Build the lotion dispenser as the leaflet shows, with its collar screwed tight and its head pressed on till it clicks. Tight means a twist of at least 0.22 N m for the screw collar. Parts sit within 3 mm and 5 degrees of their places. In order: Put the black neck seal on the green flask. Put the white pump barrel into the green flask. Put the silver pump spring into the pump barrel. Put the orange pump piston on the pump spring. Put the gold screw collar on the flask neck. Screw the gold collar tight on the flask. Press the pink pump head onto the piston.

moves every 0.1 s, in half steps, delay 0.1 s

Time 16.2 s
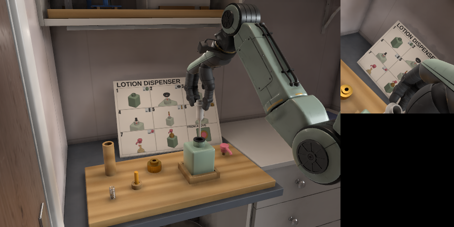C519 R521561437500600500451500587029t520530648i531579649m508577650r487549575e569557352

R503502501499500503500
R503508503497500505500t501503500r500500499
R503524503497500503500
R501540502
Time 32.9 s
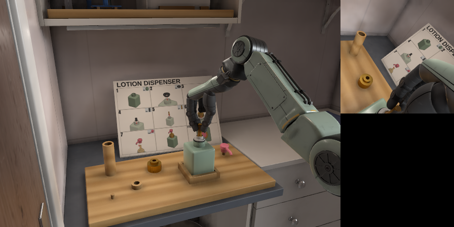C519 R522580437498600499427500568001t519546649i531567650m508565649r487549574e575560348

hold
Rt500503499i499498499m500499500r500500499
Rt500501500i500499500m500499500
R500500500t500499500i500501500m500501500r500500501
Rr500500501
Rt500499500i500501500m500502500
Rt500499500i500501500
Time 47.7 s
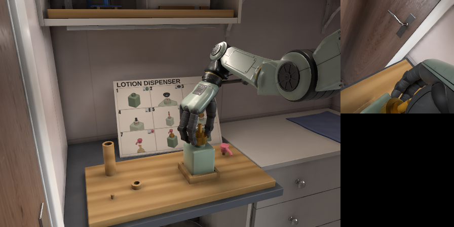C519 R521588437500600500427500431050t520522649i531590650m508591650r487548579e567530379

Rt500505500i500495500
R500500500499498498500t500505500i500494500m500494500
R500500500500502500500t500501499i500498499m500499499
R500500500500516500500t500505499i500497499m500498499r500500499
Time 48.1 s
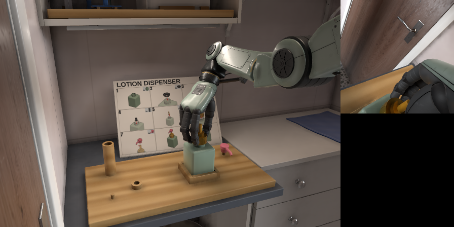C519 R521588437500600500433500426041t520525649i531586650m508586650r487548579e565524382

R500502500500532500500t501510498i499495499m500496498r500500496
R500500500500544500500t501512498i499494499m500495498
R500500500500552500500r500500496
R499500498500558500500t501511498i499494499m500495499r500500497
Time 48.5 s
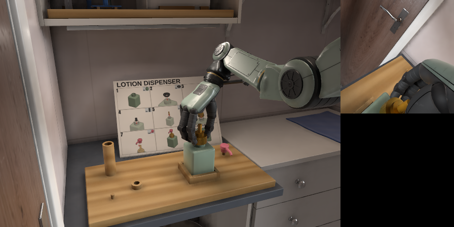C519 R521588437500600500416500446040t519526648i531585650m508585649r487548576e569533377

R499500498501562502500r500500497
R500500500501568502500r500501497
R500500500500576500500r500501497
R500500500500578500500
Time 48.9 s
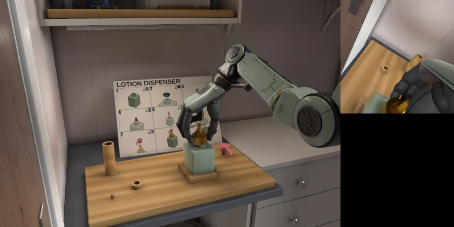C519 R521588437500600500400500493040t519526648i531585650m508585650r487549572e574547366

R499500498500578500500r500501497
R500500500500578500500
R500500500502576499500
R497500499502574499500r500501498
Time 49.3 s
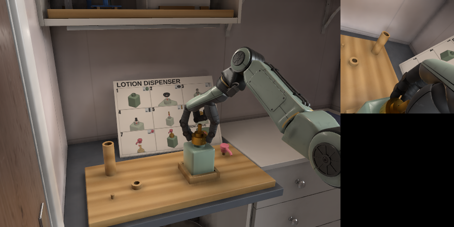C519 R521588437500600499410500544040t519526648i531585650m508585650r487550569e576559352

R497500499500574500500
R498500501500572500500
R498500501501570497500
R498500501501572497500
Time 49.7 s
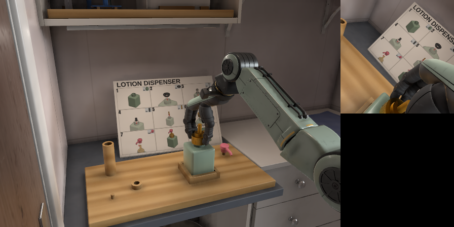C519 R521588437499600500453500588040t519526648i531585650m508585650r487551567e574564342

R500500500499572498500
R500500500499572498500
R498500501499574498500
R498500501499576498500
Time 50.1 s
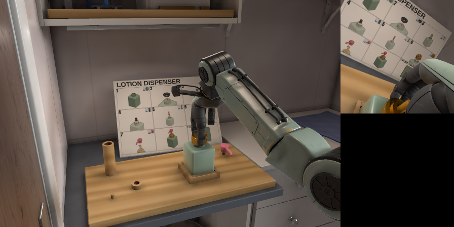C519 R521588437499600500506500600040t519526648i531585650m508585650r487551567e569564339

R498500501499578496500
R498500501499580496500t503511498r500501500
R498500501497582499500
R498500501497580499500
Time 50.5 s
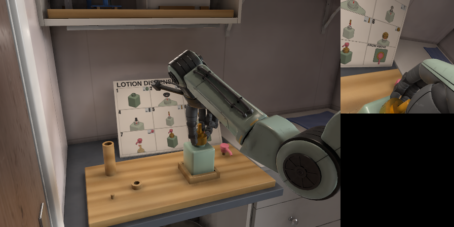C519 R521589437499600501562500579040t519526648i531585650m508585650r487551567e558557344

R500498500497554497500
R500498500497522497500
hold
hold
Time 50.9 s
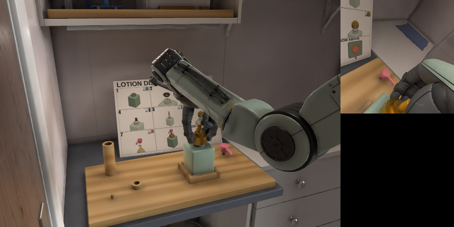C519 R521589437500600500584500555040t520526648i531585650m508585650r487552567e551549351

R499500498500498500500t501507499i500496499m500497499
Rt500501500i500499500m500499500
R498502501t500499500i500501500m500501500
R498504501500494500500
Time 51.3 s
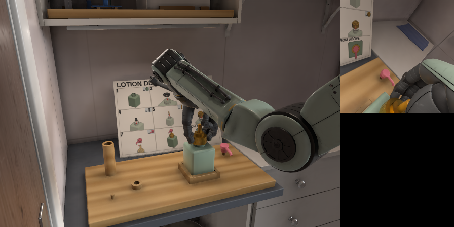C519 R521589437500600500583500556041t520525649i531585650m508585650r487552567e551549351

R500504500500464500500t500499500i500501500m500501500
R500504500498434501500t500499500i500501500m500501500
R501502497500422500500t500496500i500504500m500504500
R501500497501420502500t500497500
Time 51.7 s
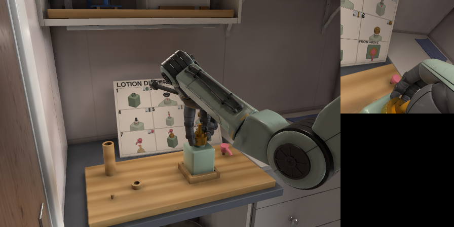C519 R520589437500600499560500580044t520524649i531587650m508587650r487552567e555555347

R502500499501422502500t500498500r500500501
R500500500501424502500r500498505
R500502500500426500500i500501500r500499506
R503502501500428500500r500499506
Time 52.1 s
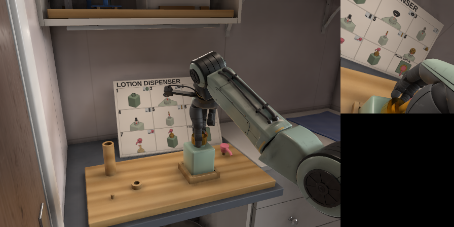C519 R520589437500600500505500600050t520521649i531590650m508590650r487551570e566562340

R502500499501430502500r500499506
R502500499501430502500r500499505
R502500499499430503500r500498505
R501500502499430503500
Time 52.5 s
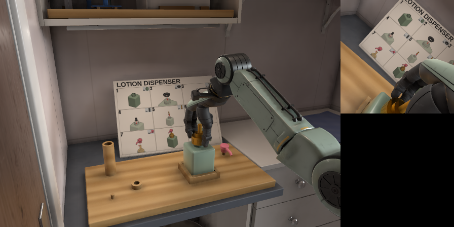C519 R521589437501600501453500588050t520521649i531591650m508590650r487549577e573564340

R501502502499430503500
R500502500498428501500
R502500499498424501500
R502498499498422501500
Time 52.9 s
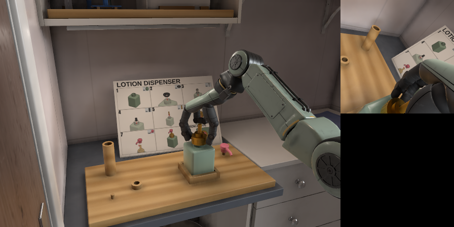C519 R520589437501600501414500551050t520521649i531591650m508590650r487548580e576561347

R501500502496422501500
R501500502496420501500
R500500500498422501500
R502498499498428501500
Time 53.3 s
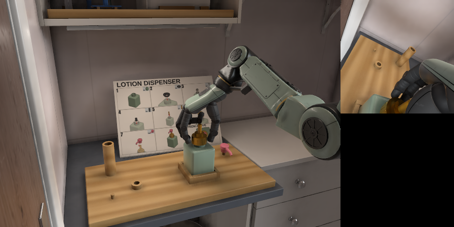C519 R520589437500600501400500493050t520521649i531591650m508590650r487548580e575551362

R502498499498432501500
R499498498498440501500
R499498498500448500500
R500498500499452498500
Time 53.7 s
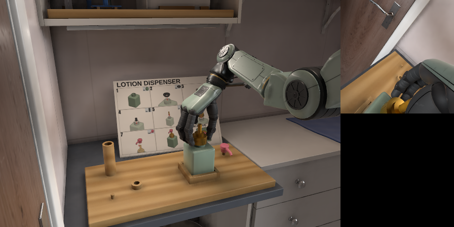C519 R521589437499600500415500447050t520521649i531591650m508590650r487548580e571537374

R500498500499454498500t500501500i500498500m500498500
R498498501500470500500t500505500i500495500m500495500
R500498500i500495500m500495500
Rt500505500i500494500m500495500
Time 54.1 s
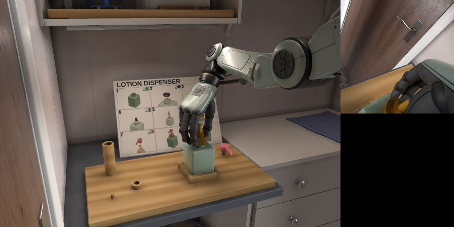C519 R520589437500600500433500426045t520523649i531588650m508587650r487548580e565524382

Rt499500500i500499500m500499500
R500500500500512500500t500504499i500498499m500498499r500500499
R500502500500528500500t501509499i499497499m500496499r500500497
R500502500500544500500t501512498i499495499m500495498r500500496
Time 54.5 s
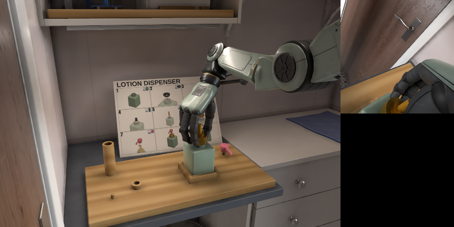C519 R520589437500600500428500431042t519524648i531585650m508585650r487548579e566526381

R502500499500552500500
R499500498500554500500t502511498i499493499m500494498r500500496
R499500498500558500500
R499500498500566500500r500500497
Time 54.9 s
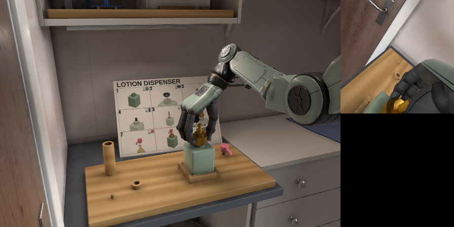C519 R521589437500600500407500463039t519526648i531585650m508584649r487548574e571539373

R500500500500572500500r500501497
R500500500500576500500
R499500498502580499500t502512498r500501497
R499500498502578499500
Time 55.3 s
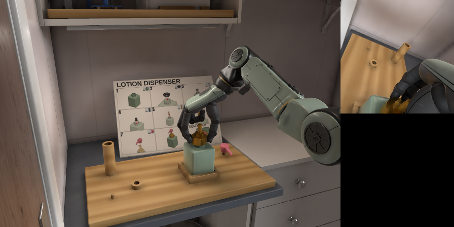C519 R521589437500600499402500518039t519526648i531584650m508584649r487549571e576553360

R499500498500576500500m499495499r500501497
R499500498500574500500
R499500498502572499500
R499502498502572499500r500502499
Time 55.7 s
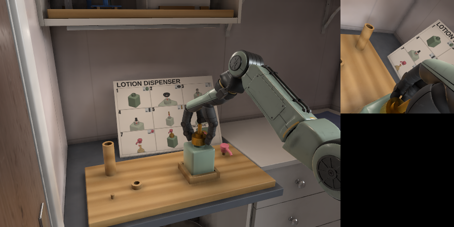C519 R521589437499600499428500569039t519526648i531584650m508584650r487550568e576562347

R497500499501572497500
R498500501501570497500
R498502501501570497500
R497500499499572498500
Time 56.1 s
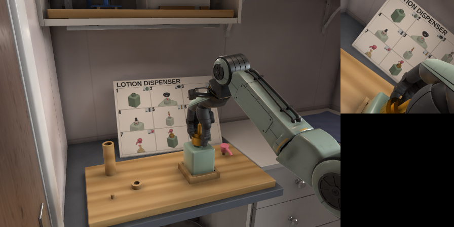C519 R521589437499600500474500597039t519526648i531584650m508584650r487552567e573564339

R498500501499574498500
R498500501499574498500
R498500501499576496500
R498500501499578496500
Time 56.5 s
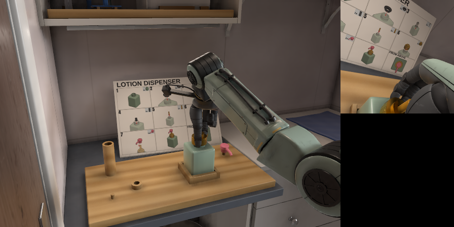C519 R521589437498600500529500596039t519526648i531584650m507584650r487552567e565562340

R498500501499564496500
R498498501499534498500
hold
hold
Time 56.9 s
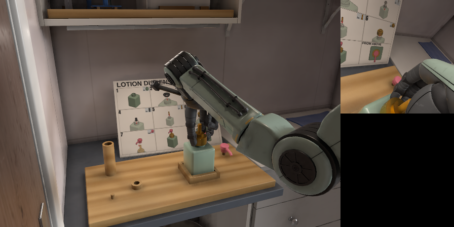C519 R521589437499600501562500578039t519526648i531584650m507584650r487552567e557556345

Rt503509499i500495499m500496499
R498500501t501504500i500498500m500499500
Rt499500500i500501500m500501500
R497502499499492498500t500499500
R497502499499464498500i500501500m500501500
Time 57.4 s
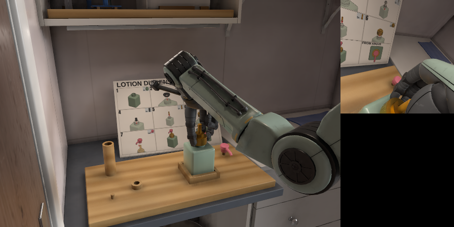C519 R521589437500600500562500579041t518525649i531585650m507585650r487552567e557556345

R499502498498436501500t501499500i500501500m500501500
R502500499499424503500t500497500i500503500m500502500
R500500500501422502500t500496500i500504500m500504500
R500500500503424501500t500497500
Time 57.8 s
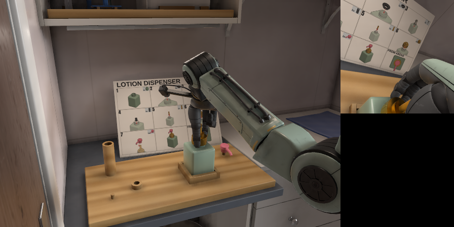C519 R520589437500600499519501598045t519523649i531588650m507587650r487552567e564561341

R500500500501426502500t500499500r500498505
R502500499500428500500t501500500m501501500r500498506
R503500501501430502500r500499506
R502502499499430503500r500499507
